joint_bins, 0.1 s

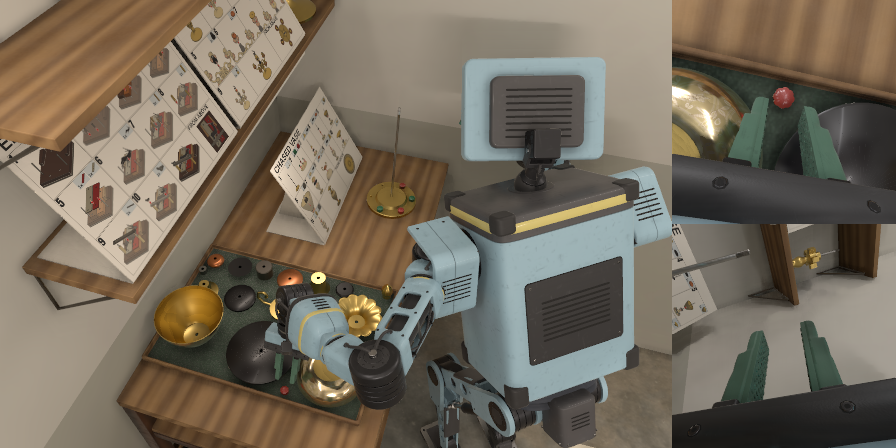R joints 65 25 -32 139 18 -36 -59, 477 -34 341, 62 70 34, -23 -25 94, 29. L joints 107 141 -98 130 68 -91 135, 38 628 56, -38 28 -88, 60 80 0, 27. Torso joints 358. Base. Camera -591 700 1274, 64 -21 -74, -32 -95 -1

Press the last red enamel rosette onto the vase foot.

128 128 128 128 128 128 128 67 128 128 126 127 127 130 127 63 128 128 128 128
